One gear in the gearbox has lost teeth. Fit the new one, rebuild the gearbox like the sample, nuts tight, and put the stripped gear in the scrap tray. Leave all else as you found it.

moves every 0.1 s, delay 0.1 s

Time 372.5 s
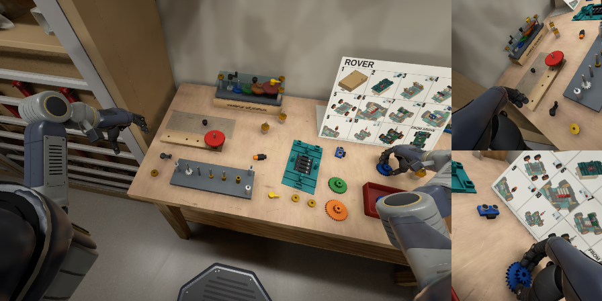C555 R644665348500600500489500599023t515528624i524568625m507565625r490540566l479539559e587603281 L425630352500600500439500421090t515506624i524401625m507401625r490460566l479461559e408619268 E512555

Rt500497500i500496500m500499500
R499500499t500502499i499498499m500497499
Rt501511497i499496499m499495498r500500498l500501498
Rt502520495i499494498m499492497r500500497
Rt502519494i499493498l501500497
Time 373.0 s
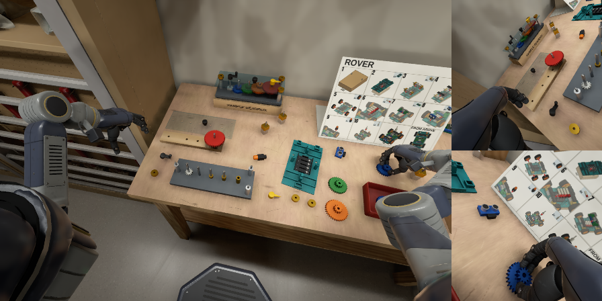C555 R644665348500600500489500599019t515530623i524565625m506564625r490540564l479540558e587603281 L425630352500600500439500421090t515506624i524401625m507401625r490460566l479461559e408619268 E512555

Ri499492498m500490496r500500497l501501498
R500499499r500500497l501501498
R500497499t501516495i499492498l500500498
R500495499t500516495r500500497l500500498
R500493499
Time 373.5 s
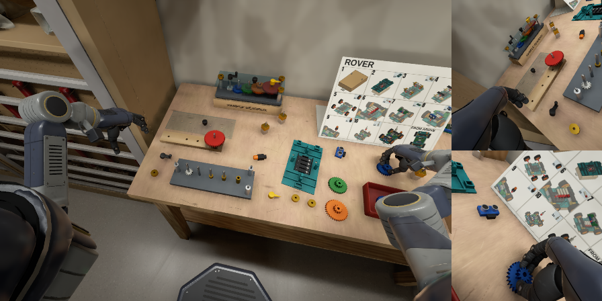C555 R644665348500600500489500599018t516531623i524564625m506564625r490540561l479540554e587603281 L425630352500600500439500421090t515506624i524401625m507401625r490460566l479461559e408619267 E512555

R499492499r500501497l500501498
R499491499
R500490499
R500491499r500501498l500501498
R500491500
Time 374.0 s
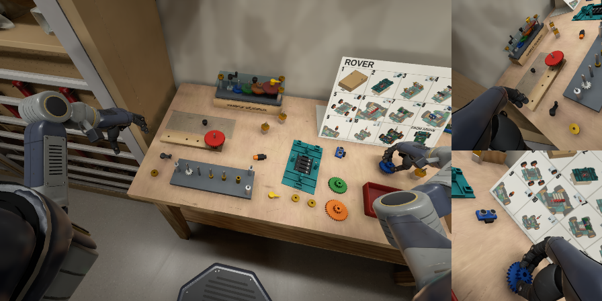C555 R644660348500600500489500599018t515531623i524564625m506564625r490541557l478541552e586603282 L425630352500600500439500421090t515506624i524401625m507401625r490460566l479461559e408619267 E512555

R499493499
R499495499r500502499
R499497499
R500498499
hold
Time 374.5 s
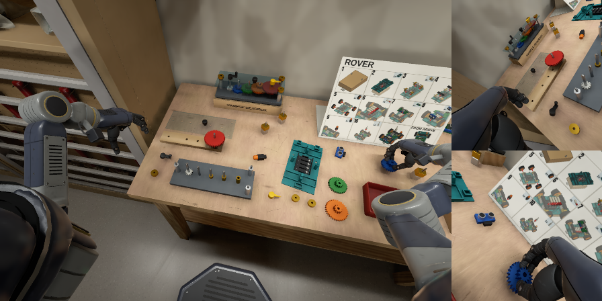C555 R644658348500600500489500599018t515531623i524564625m506564625r490543556l478542550e586603282 L425630352500600500439500421090t515506624i524401625m507401625r490460566l479461559e408619267 E512555

hold
R498494498
R495489498e493501505
R492483498
R490479497
R480481496
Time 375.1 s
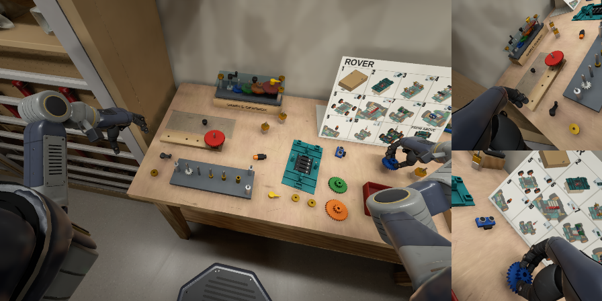C555 R642652348500600501489499599018t515531623i524564625m506564625r490543556l478542550e581604284 L425630352500600500439500421090t515506624i524401625m507401625r490460566l479461559e408619268 E512555

R468485496500501500500
R460488496
R455489495
R455489494499501501500
R456489494
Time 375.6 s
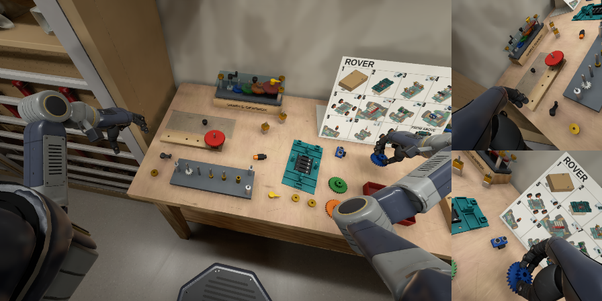C555 R622644346501600501490499599018t515531623i524564625m506564625r490543556l478542550e564615280 L425630352500600500439500421090t515506624i524401625m507401625r490460566l479461559e408619268 E512555

R455491495e471513488
R454493496500501500500
R453496497
R452498497
R451498497
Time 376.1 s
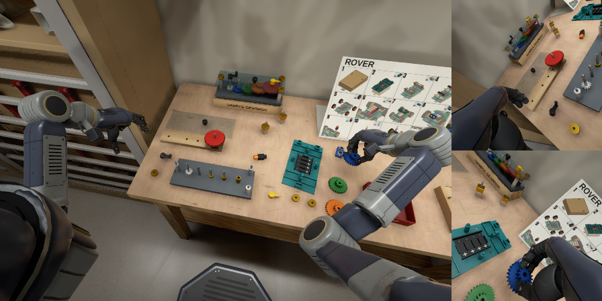C555 R596641344501600500492500600018t515531623i524564625m506564625r490543556l478542550e549623270 L425630352500600500439500421090t515506624i524401625m507401625r490460566l479461559e409619268 E512555

R451498497500499501500t499516495
R452499497
R452500497e486506480
R451500497
R450500496
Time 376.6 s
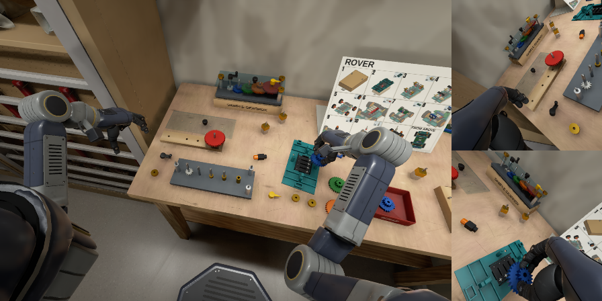C555 R568640343500600500491500600018t514531623i524564625m506564625r490543556l478542550e542628257 L425630352500600500439500421090t515506624i524401625m507401625r490460566l479461559e409619268 E512555

R451501496
R452501496
R451500497
R451499497
R451499497
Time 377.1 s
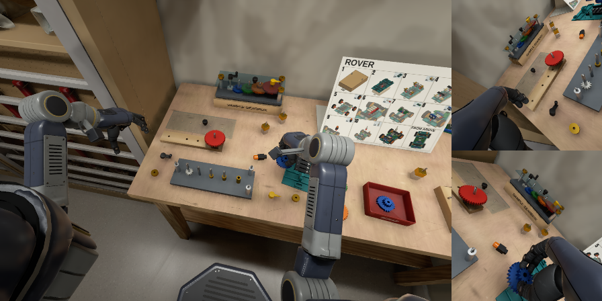C555 R540641341500600500491500600018t514531623i524564625m506564625r490543556l478542550e539629249 L425630352500600500439500421090t515506624i524401625m507401625r490460566l479461559e409619268 E512555

R452499497t502517495m500489496
R452498497
R452499498e485496503
R451499499
R451499498500499500500
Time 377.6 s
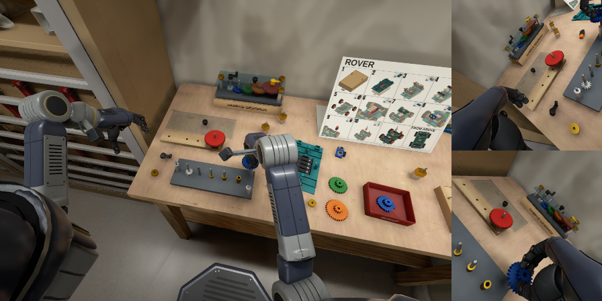C555 R513640341500600500491500600018t514531624i524564625m507564625r490543556l478542550e533628250 L425630352500600500439500421090t515506624i524401625m507401625r490460566l479461559e409619268 E512555

R452499498
R454499498
R460500498
R466500498
R471502499
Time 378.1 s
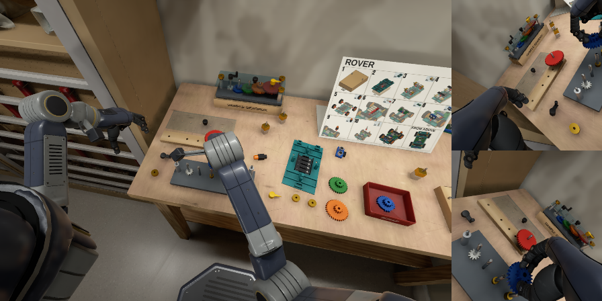C555 R487641340501600500490500600017t514531624i524564625m507564625r490543556l478542550e525624253 L425630352500600500439500421090t515506624i524401625m507401625r490460566l479461559e409619268 E512555

R474504499
R480504499
R487505500
R494506500
R499506499
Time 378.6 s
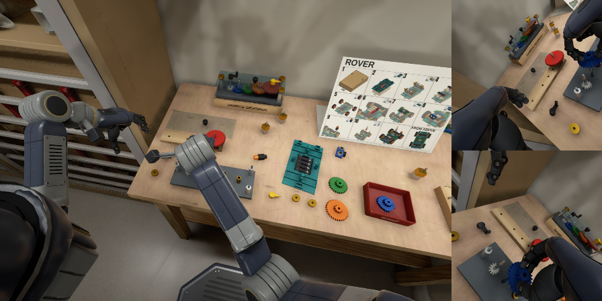C555 R476643340501600500490500600017t514531624i524564625m507564625r490543556l478542550e521622255 L425630352500600500439500421090t515506624i524401625m507401625r490460566l479461559e409619268 E512555

R501505498
R501504499
R501502499
hold
hold
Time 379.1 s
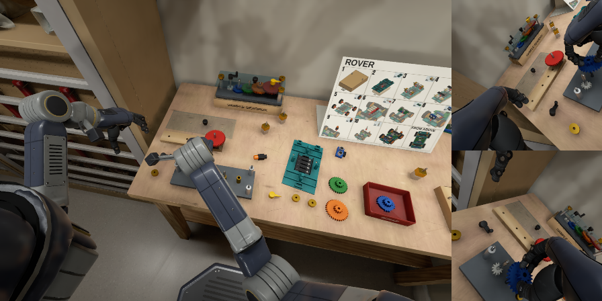C555 R476646340500600500490500600017t514531624i524564625m507564625r490543556l478542550e522622254 L425630352500600500439500421090t515506624i524401625m507401625r490460566l479461559e409619268 E512555

hold
hold
hold
R501499499
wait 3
R501501499
R501502499
R501503499
R501503499500501500500
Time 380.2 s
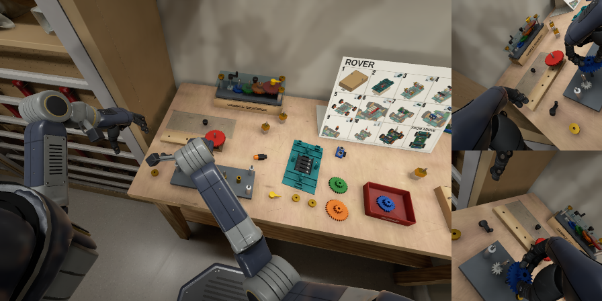C555 R476647340500600500490500600017t514531624i524564625m507564625r490543556l478542550e522622254 L425630352500600500439500421090t515506624i524401625m507401625r490460566l479461559e409619268 E512555

R500503499
R500503499
R501504499
R501505498
R501505499t503517495m499489495
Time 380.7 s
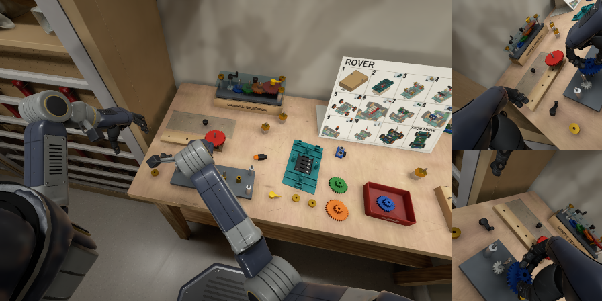C555 R476649340501600500491500600017t514531624i524564625m507564625r490543556l478542550e523623254 L425630352500600500439500421090t515506624i524401625m507401625r490460566l479461559e409619268 E512555

R501506499500501500500e498500497
R501507499
R500507499
R501507499501501500500
R501507499t500517494m500490496
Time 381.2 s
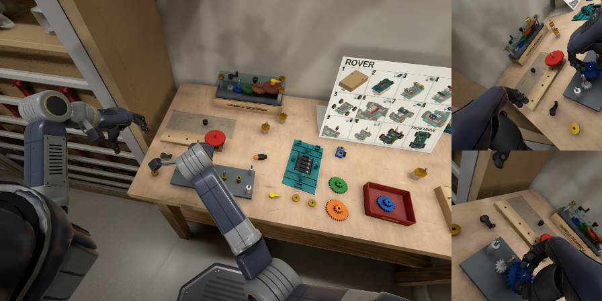C555 R476653341501600500493500600017t516531624i524564625m506563625r490543556l478542550e523623253 L425630352500600500439500421090t515506624i524401625m507401625r490460566l479461559e409619268 E512555

R500507499
R500506499
R501505498500501501500
R501504498
R501503499
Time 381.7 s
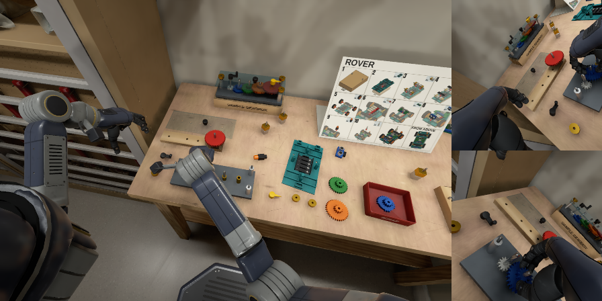C555 R476657340500600500494500600017t516531624i524564625m506563625r490543556l478542550e524624252 L425630352500600500439500421090t515506624i524401625m507401625r490460566l479461559e409619268 E512555

hold
R501500499
hold
hold
R500500499500498500500
R500501499500496500500
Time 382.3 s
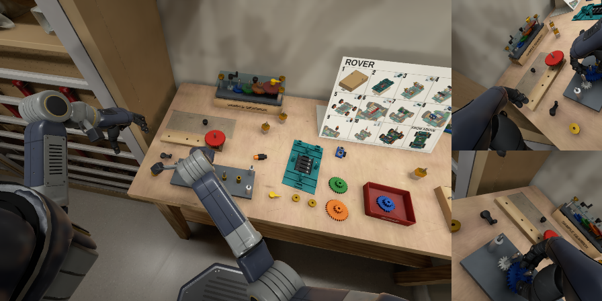C555 R476658341500600500493500600017t516531624i524564625m506563625r490543556l478542550e524624252 L425630352500600500439500421090t515506624i524401625m507401625r490460566l479461559e409619268 E512555

R501501499
R501502499t499517494
R500503498
R500503498
R501503499
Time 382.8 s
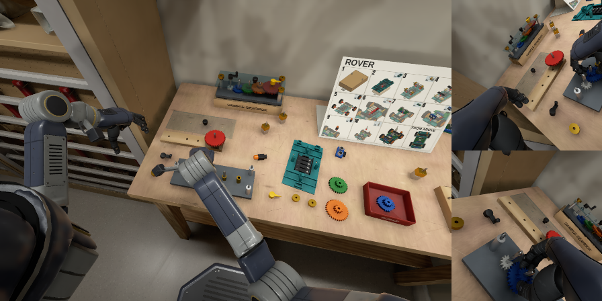C555 R475659340500600500490500600017t514531624i524563625m506563625r490543556l478542550e524624252 L425630352500600500439500421090t515506624i524401625m507401625r490460566l479461559e409619268 E512555

R501503499
R501502499
hold
hold
Rt501516495i499494498m500490496
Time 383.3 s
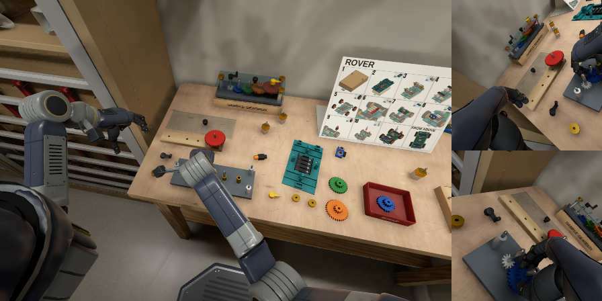C555 R476660341500600500490500600017t514531624i524563625m506563625r490543556l478542550e525624252 L425630352500600500439500421090t515506624i524401625m507401625r490460566l479461559e409619268 E512555

Rt500508498i499497499m500495498
Rt500499500i500501500m499500500
Rt500498500i500502500m500502500
Rt500498500i500503500m500503500
Rt500497500i500504500m500504500
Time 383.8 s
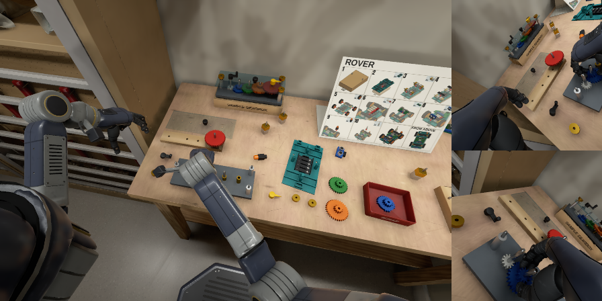C555 R476660341500600500490500600022t514528624i524566625m506566625r490543556l478542550e525624252 L425630352500600500439500421090t515506624i524401625m507401625r490460566l479461559e409619268 E512555

Rt500491500i500509500m500509500r500498502l500499502
Ri500507500r500499504l500499503
Rt501494500r500498507l501498506
Rl501499503
Rr500500504l500500502
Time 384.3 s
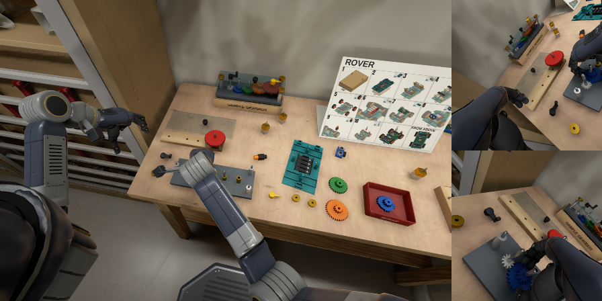C555 R476660341500600500490500600039t515520624i524574625m506575625r490541562l479540556e525624252 L425630352500600500439500421090t515506624i524401625m507401625r490460566l479461559e409619268 E512555

Rr500500502l500500502
Rr500500502
hold
Rr500500502l500500502
Rr500499501
Rl500499502
hold
R500497499
R500494499
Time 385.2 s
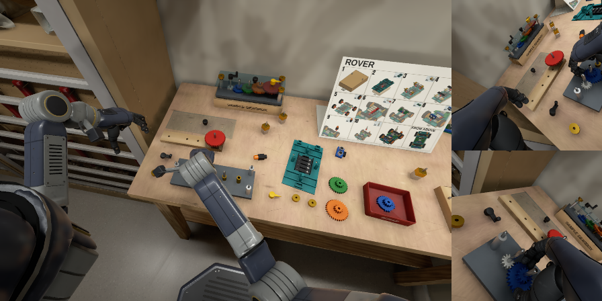C555 R476660341500600500490500600040t515519624i524574625m506575625r490540566l478539560e525624252 L425630352500600500439500421090t515506624i524401625m507401625r490460566l479461559e409619268 E512555

R501490499
R501486499
R501484499
R501483499
R502481498
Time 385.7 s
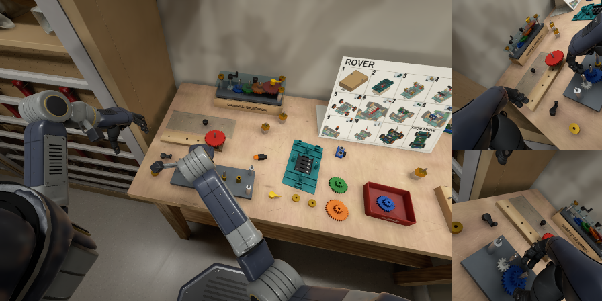C555 R476653341500600500490500600040t515519624i524574625m506575625r490540566l478539560e523623253 L425630352500600500439500421090t515506624i524401625m507401625r490460566l479461559e409619268 E512555

R504480498
R508480499
R513480499500499499500
R524485498
R537493497
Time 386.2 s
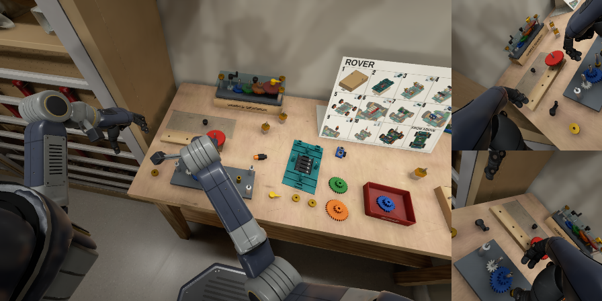C555 R482643340501600500489500599040t515519624i524574625m506575625r490540566l478539560e524624253 L425630352500600500439500421090t515506624i524401625m507401625r490460566l479461559e409619268 E512555

R545499495
R547500494500499501500
R548500495
R549500495e515506489
R549501495
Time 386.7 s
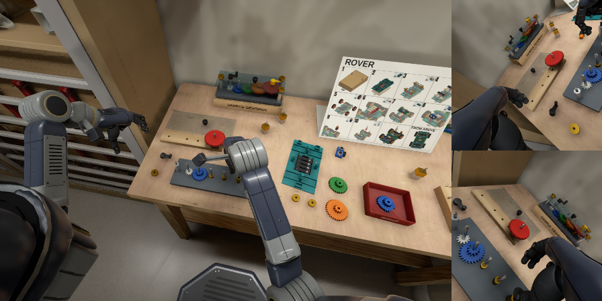C555 R508643338500600500489500599040t515519624i524574625m506575625r490540566l478539560e535629247 L425630352500600500439500421090t515506624i524401625m507401625r490460566l479461559e409619268 E512555

R548501496500499499500
R548500497
R548500496
R548500496
R548500496
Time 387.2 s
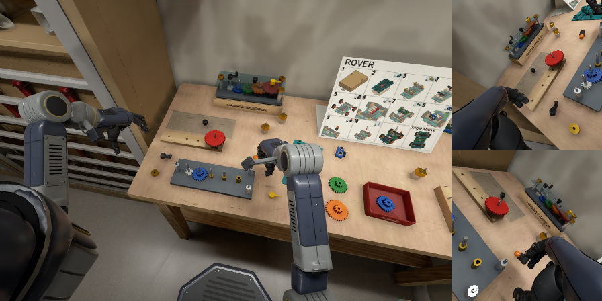C555 R535643337500600500488500599040t515519624i524574625m506575625r490540566l478539560e542631244 L425630352500600500439500421090t515506624i524401625m507401625r490460566l479461559e409619268 E512555

R549501496500499500500
R549501495
R548500494
R548500494
R547502496
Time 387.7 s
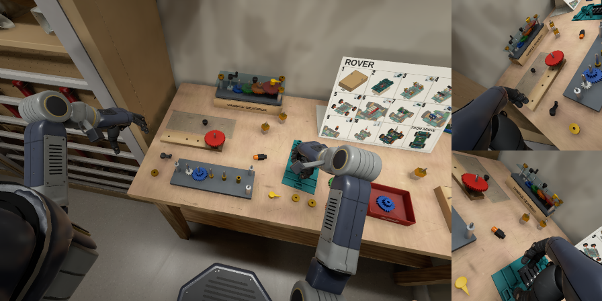C555 R561643334500600501487500599040t515519624i524574625m506575625r490540566l478539560e544631246 L425630352500600500439500421090t515506624i524401625m507401625r490460566l479461559e409619268 E512555

R544505496e499496517
R541509497500499500500
R537512498
R535514497
R534515496
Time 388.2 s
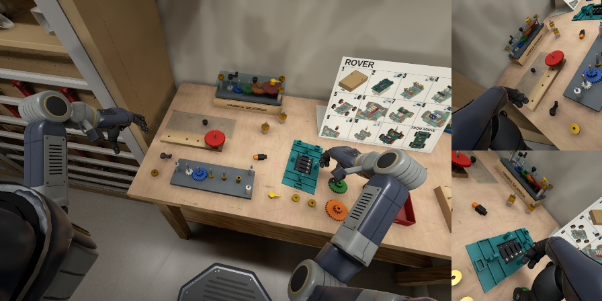C555 R584649333500600500486500599040t515519624i524574625m506575625r490540566l478539560e546629254 L425630352500600500439500421090t515506624i524401625m507401625r490460566l479461559e409619268 E512555

R531515497
R526514497
R518513498
R509513499
R503511499
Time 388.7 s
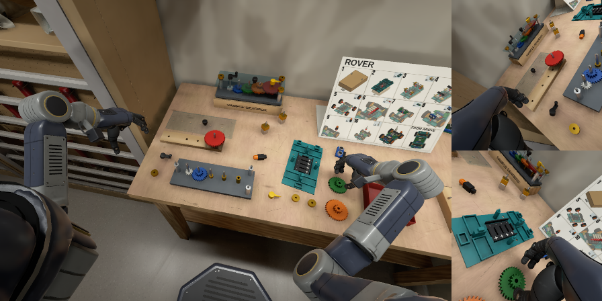C555 R595657332500600500486500599040t515519624i524574625m506575625r490540566l478539560e549628258 L425630352500600500439500421090t515506624i524401625m507401625r490460566l479461559e409619268 E512555

R502509499
R502505499
hold
R500500499
hold
hold
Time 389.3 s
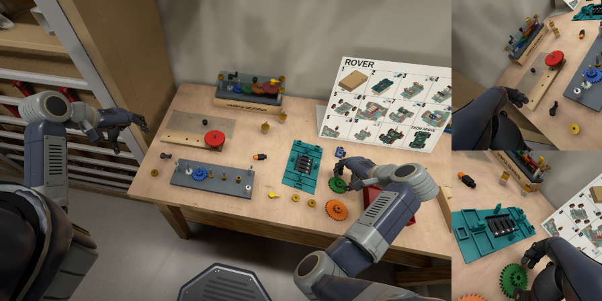C555 R596660333500600500486500599040t515519624i524574625m506575625r490540566l478539560e549628257 L425630352500600500439500421090t515506624i524401625m507401625r490460566l479461559e409619268 E512555

hold
hold
R500500499
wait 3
R500501498
R500502498
R501503499
R501504499
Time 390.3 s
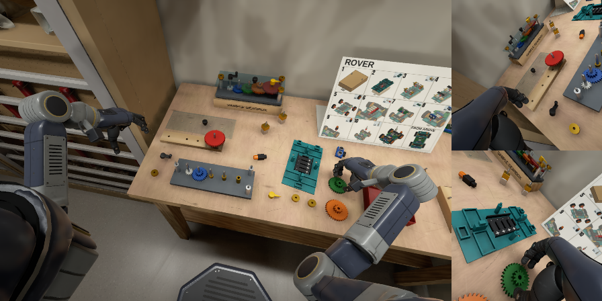C555 R596661332500600500486500599040t515519624i524574625m506575625r490540566l478539560e549629257 L425630352500600500439500421090t515506624i524401625m507401625r490460566l479461559e409619268 E512555

R501505499
R501506499500499500500
R501505499
R501505499
R500504499
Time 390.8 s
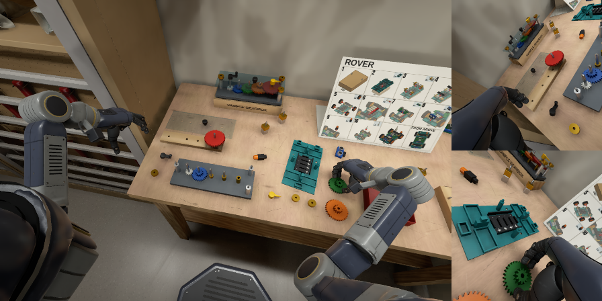C555 R596664332500600500485500599040t515519624i524574625m506575625r490540566l478539560e549629256 L425630352500600500439500421090t515506624i524401625m507401625r490460566l479461559e409619268 E512555

R500502499
R500501499
hold
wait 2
Rt500508500i500493500m500492500
Rt500511500i500489500m500488500
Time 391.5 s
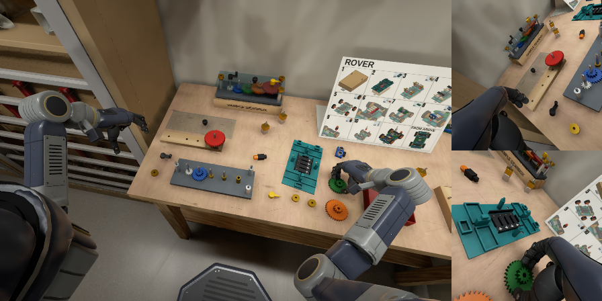C555 R596665332500600500485500599037t515521624i524573625m506573625r490540566l478539560e549629256 L425630352500600500439500421090t515506624i524401625m507401625r490460566l479461559e409619268 E512555

Rt500504500i500495500m500495500
Rt500505499i499499500m500498499l501500499
Rt501512497i499496499m500496498r500500497l501500497
Rt502519495i499491498m500491497
Rr500500497l501500497
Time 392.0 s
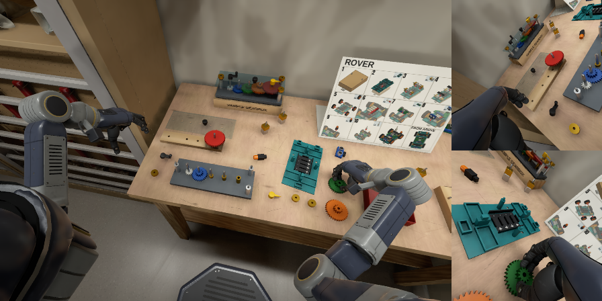C555 R596665332500600500485500599019t516531623i524565625m506565624r490540563l479539557e549629256 L425630352500600500439500421090t515506624i524401625m507401625r490460566l479461559e409619268 E512555

Ri499491498m500491497r500500497l501500497
Rt501516495
Rr500500497l500500498
Rr500500497l500500498
hold
hold
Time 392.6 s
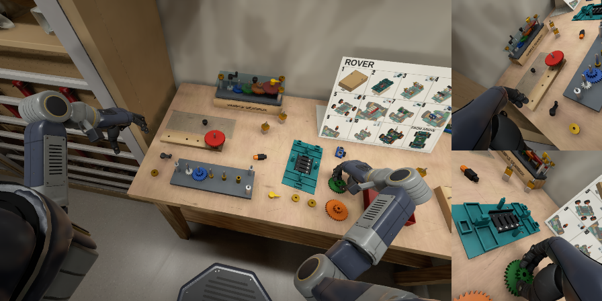C555 R596665332500600500485500599018t516531624i524564625m506564625r491540559l479539553e549629256 L425630352500600500439500421090t515506624i524401625m507401625r490460566l479461559e409619268 E512555

Rr500501498l500501499
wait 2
R501498499r499501499l500501499
R501496499
R500493499
R500492499r500502499l500501499
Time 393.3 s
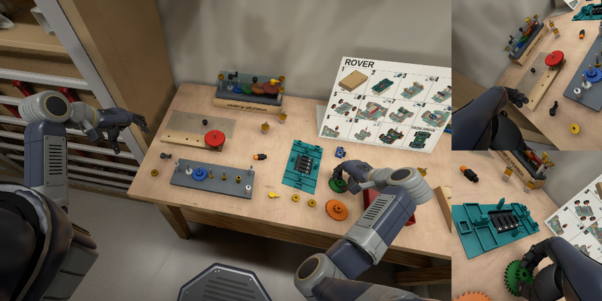C555 R596664332500600500485500599018t516531624i524564625m506564625r490541556l479541551e549629256 L425630352500600500439500421090t515506624i524401625m507401625r490460566l479461559e409619268 E512555

R500491499
R500490499
R500490499
R501492499
R501494499
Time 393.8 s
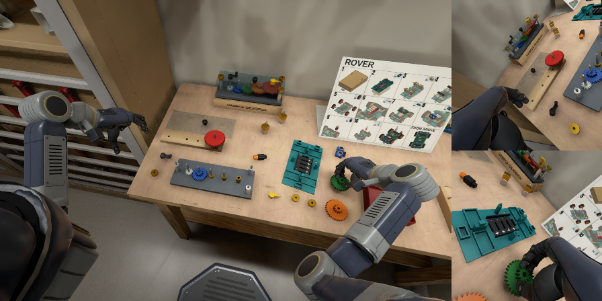C555 R596659332500600500485500599018t516531624i524564625m506564625r490543556l478542551e549628258 L425630352500600500439500421090t515506624i524401625m507401625r490460566l479461559e409619268 E512555

R501495499
hold
R500499499
hold
hold
R497494499
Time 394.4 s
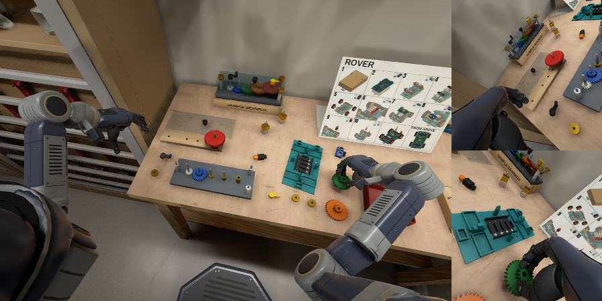C555 R596657332500600500485500599018t516531624i524564625m506564625r490543556l478542551e549628258 L425630352500600500439500421090t515506624i524401625m507401625r490460566l479461559e409619268 E512555

R494489499
R492484499
R489480498
R483479499e493499501
R476481500
